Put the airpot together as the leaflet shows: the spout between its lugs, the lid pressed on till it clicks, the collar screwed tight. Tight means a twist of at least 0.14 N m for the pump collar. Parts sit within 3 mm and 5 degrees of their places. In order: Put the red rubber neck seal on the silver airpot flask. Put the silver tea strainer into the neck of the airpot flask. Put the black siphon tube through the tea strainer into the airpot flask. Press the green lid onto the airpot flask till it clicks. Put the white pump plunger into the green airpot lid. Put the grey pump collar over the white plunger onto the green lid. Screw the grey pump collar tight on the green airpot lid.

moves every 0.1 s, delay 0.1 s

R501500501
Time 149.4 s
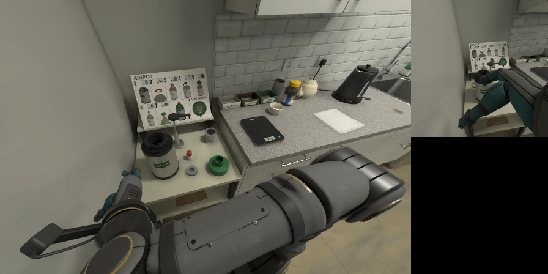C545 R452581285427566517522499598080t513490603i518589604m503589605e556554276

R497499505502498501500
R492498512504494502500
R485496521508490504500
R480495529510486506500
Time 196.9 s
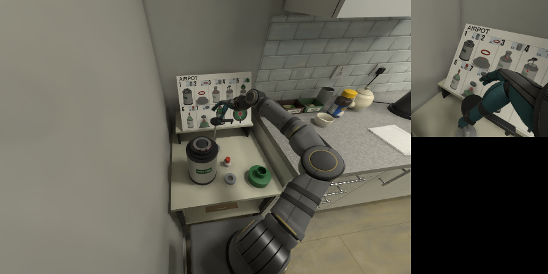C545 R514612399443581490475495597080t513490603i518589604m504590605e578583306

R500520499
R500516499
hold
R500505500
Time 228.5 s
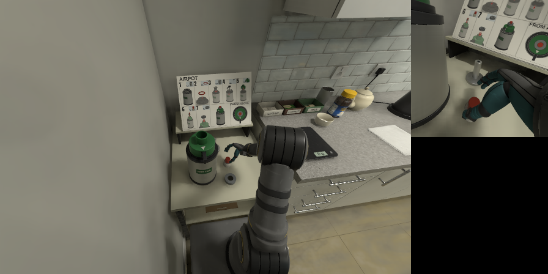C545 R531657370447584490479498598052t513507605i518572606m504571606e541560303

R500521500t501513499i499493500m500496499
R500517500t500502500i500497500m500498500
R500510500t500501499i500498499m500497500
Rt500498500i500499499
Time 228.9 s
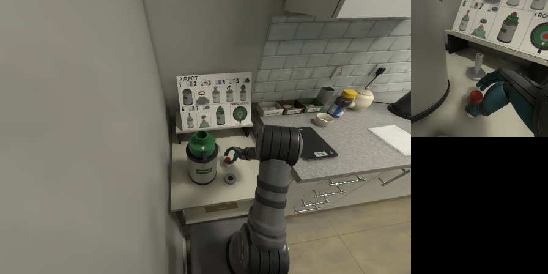C545 R531662370446584490479498598045t513511605i518569606m504569605e542563307

Rt500499500
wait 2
Rt500506500i500494500m500495500
Rt500511500i500489500m500489500
Rt500512500i500488500m500488500
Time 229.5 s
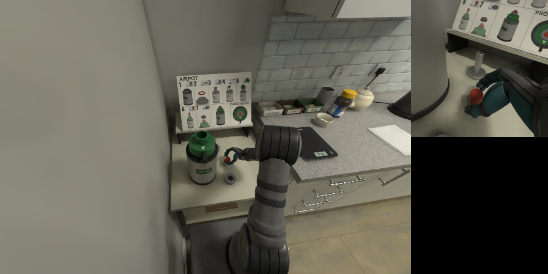C545 R531662370447584490479498598036t513515605i518563605m504564605e542563307

Rt500511500i500489500m500488500
Rt500501500i500499500m500499500
Rt500504498i500499499m500500499
Rt500509497i500497498m500499498
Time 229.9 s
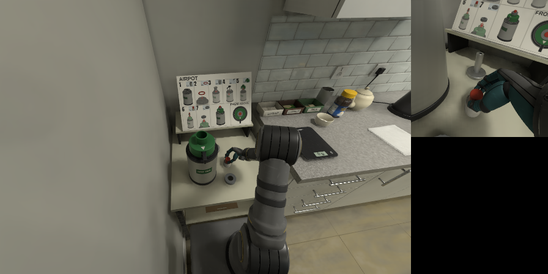C545 R531662370447584490479498598024t513520605i518556605m504557606e542563307

Ri500496499m500498499
Ri500495499m500496499
hold
hold
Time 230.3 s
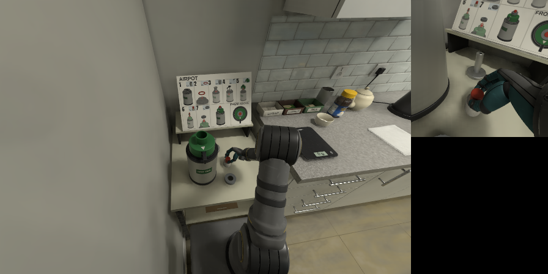C545 R531662370447584490479498598021t513522604i518556605m504557605e542563307

R501487500t501507499
R500472500
R500453500
R499440500
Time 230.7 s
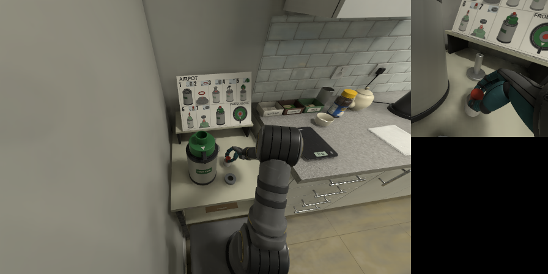C545 R531657369447584490479498598021t513522604i518556605m503557605e541559303

R498432499
R497427499
R495426498
R494425498
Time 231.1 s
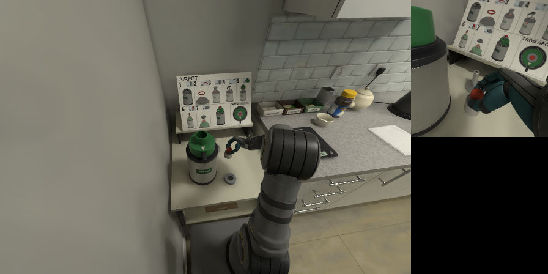C545 R530633369447584490479498598021t513522604i518556605m503557605e539552289

R492425496
R489425495
R485426494
R480428492
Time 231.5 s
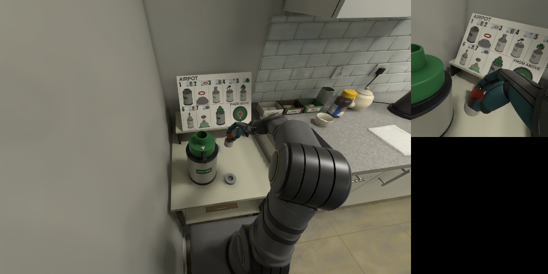C545 R528612368447584490479498598021t513522604i518556605m503557605e539549276

R472432489
R464438486
R454450481
R447462479
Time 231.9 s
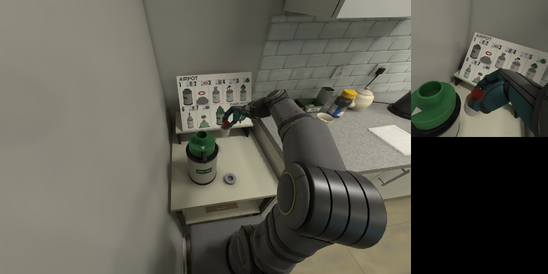C545 R519591364447584490479498598021t513522604i518556605m503557605e538548266

R446476478t500508498i499495499
R450487480
R462498485
R474506490
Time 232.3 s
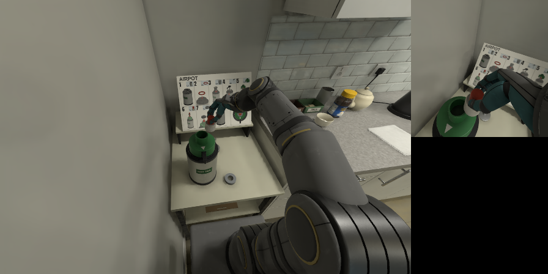C545 R502583358447584490479498598021t513522604i517555605m503557605e538548259

R486508495
hold
hold
hold
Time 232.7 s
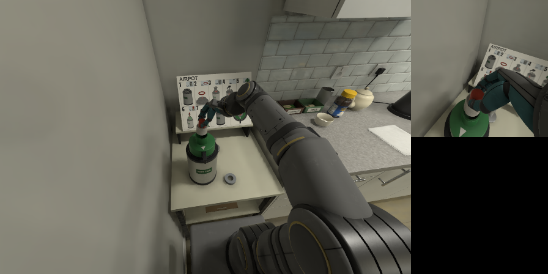C545 R497585356447584490479498598021t513522604i517555605m503557605e538548257

hold
hold
hold
R501501501
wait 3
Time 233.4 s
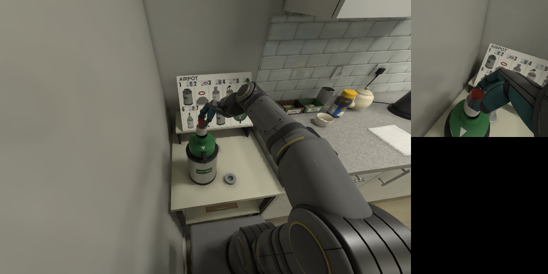C545 R497586356447584490479498598021t513522604i517555605m503557605e538548258

R500502501500500498500
R499504502501500497500
R499508502501500496500
R499511501501500496500
R499515501
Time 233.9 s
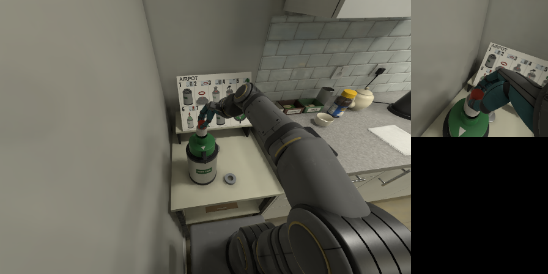C545 R497588356450586491479498598021t513522604i517555605m503557605e538548258

R500519501
R500521501
R501521501
R500517501
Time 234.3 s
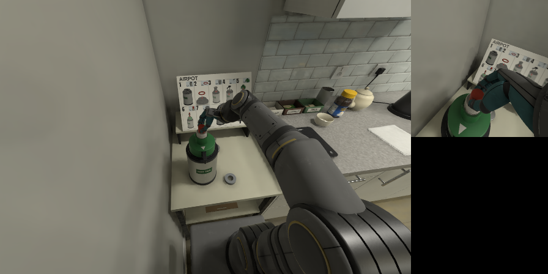C545 R497595356451587491479498598021t513522604i517555605m503557605e538548258

R501514500
hold
hold
R500501501
